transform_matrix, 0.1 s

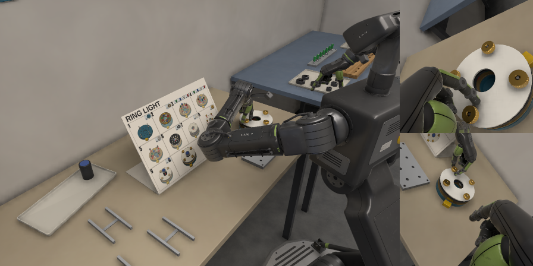R 329 -230 1040, 0 2 -100, 71 71 1, 72, tips 15 -12 123, 15 105 124, 7 44 75, -10 40 67, -21 39 59. L 502 54 905, 0 0 -100, -70 72 0, 4, tips -1 -34 124, 31 -61 125, 7 -44 72, -10 -41 64, -21 -40 57. Base. Camera -379 850 1614, 71 -44 -55, -54 -84 -2
right matrix: -0.707 0.707 -0.003 0.329 0.707 0.707 0.017 -0.230 0.014 0.010 -1.000 1.040; gripper: 0.072; thumb: 0.015 -0.012 0.123; index: 0.015 0.105 0.124; middle: 0.007 0.044 0.075; ring: -0.010 0.040 0.067; little: -0.021 0.039 0.059
left matrix: -0.719 -0.695 0.000 0.502 -0.695 0.719 -0.003 0.054 0.002 -0.002 -1.000 0.905; gripper: 0.004; thumb: -0.001 -0.034 0.124; index: 0.031 -0.061 0.125; middle: 0.007 -0.044 0.072; ring: -0.010 -0.041 0.064; little: -0.021 -0.040 0.057
base: 0.000 0.000 0.000

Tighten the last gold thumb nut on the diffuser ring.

right matrix: -0.707 0.707 -0.002 0.328 0.707 0.707 0.016 -0.230 0.013 0.009 -1.000 1.040; thumb: 0.016 -0.012 0.123; index: 0.015 0.106 0.124
left matrix: -0.719 -0.695 0.000 0.502 -0.695 0.719 -0.004 0.054 0.003 -0.003 -1.000 0.905; gripper: 0.014; thumb: 0.008 -0.026 0.124; index: 0.022 -0.068 0.125; middle: 0.006 -0.044 0.071; ring: -0.010 -0.041 0.063
